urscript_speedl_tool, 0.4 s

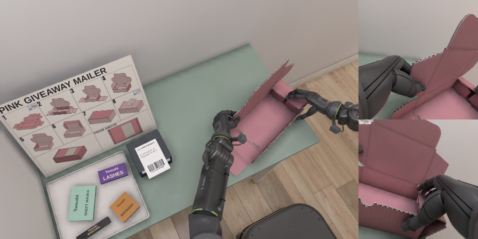R 408 892 452, -56 82 11, -47 -43 77, 73, tips 12 -4 104, 18 82 106, 3 82 105, -11 78 103, -23 77 91. L 188 847 395, 71 54 46, 51 7 -86, 0, tips 13 -33 104, 18 -42 105, 6 -42 106, -11 -39 102, -24 -40 92. Base. Camera 1738, 0 91 41, 100 0 0

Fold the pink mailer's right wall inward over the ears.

speedl(in_tool([0.031, -0.001, 0.017, 0.03, -0.21, 0.14]), a=5) # right
rq_move(27) # right
set_thumb([0.003, 0.004, 0.000]) # right
set_index([0.000, 0.000, 0.000]) # right
set_middle([0.000, 0.000, 0.000]) # right
set_ring([0.003, 0.003, -0.008]) # right
set_little([0.000, 0.000, 0.000]) # right
speedl(in_tool([-0.001, -0.001, 0.001, 0.00, 0.00, 0.00]), a=5) # left
rq_move(255) # left
set_thumb([0.000, 0.000, 0.000]) # left
set_index([0.000, 0.000, 0.000]) # left
set_middle([0.000, 0.005, -0.006]) # left
set_ring([0.000, 0.000, 0.000]) # left
set_little([0.000, 0.000, 0.000]) # left
set_base([0.000, 0.000, 0.000])
